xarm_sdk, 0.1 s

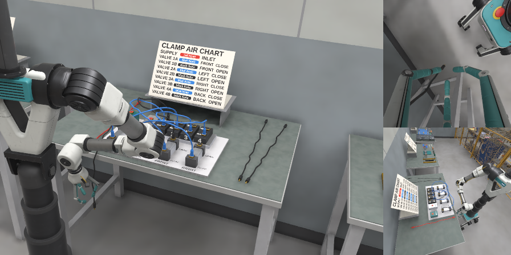R 337 -9 657, 30 -4 -95, -36 92 -15, 36, tips 0 -24 199, 21 12 199, -21 13 200. Base. Camera -934 -678 1803, 86 14 -48, 18 -98 5
arm.set_servo_cartesian([337.4, -8.5, 657.4, -170.9, 15.0, -156.0])
arm.set_gripper_position(175)
arm.move_thumb(0.0, -24.3, 199.5)
arm.move_index(21.1, 11.9, 199.5)
arm.move_middle(-21.1, 12.6, 199.7)
base.move(0.0, 0.0, 0.0)

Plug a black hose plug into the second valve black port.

arm.set_servo_cartesian([359.1, -12.6, 627.6, -171.1, 15.3, -156.3])
arm.set_gripper_position(176)
arm.move_thumb(0.0, -24.2, 199.5)
arm.move_index(21.1, 11.8, 199.5)
arm.move_middle(-21.0, 12.6, 199.7)
base.move(0.0, 0.2, 0.0)
